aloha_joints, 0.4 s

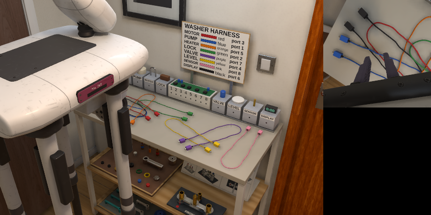R joints -95 92 92 114 105 81 -67, 638 328 93, 20 22 -95, 72 -69 0, 30. Torso joints 677. Base. Camera -544 -790 965, 70 49 -52, 57 -82 -1
[-1.666, 1.607, 1.598, 1.994, 1.826, 1.408, -1.164, 0.27, 0.677, 0.000, 0.000, 0.000]

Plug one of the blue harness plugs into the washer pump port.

[-1.623, 1.603, 1.659, 1.895, 1.998, 1.540, -1.723, 0.27, 0.676, 0.000, 0.000, 0.000]
